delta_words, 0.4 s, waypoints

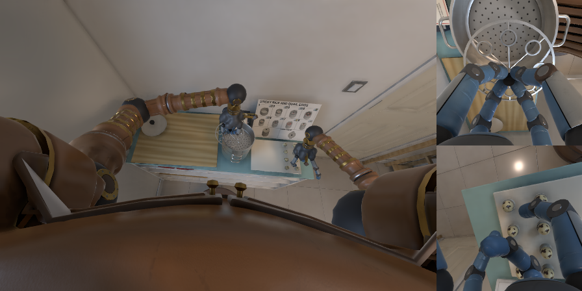R 551 955 286, 15 95 -29, -43 33 84, 96, tips 0 -141 158, 35 0 179, 0 -26 113, -35 0 179. L 68 737 414, -1 100 -1, 62 0 -78, 14, tips 0 16 179, 17 0 179, 0 -17 179, -17 0 179. Base. Camera 1049, 0 92 40, 100 0 0

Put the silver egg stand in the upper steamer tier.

R right 0 close 1t500500500i499500500m500500500r500500500 L right 58 down 9 away 3 cw 1 close 14t500487493i483500490m500519489r517500490 B500500500
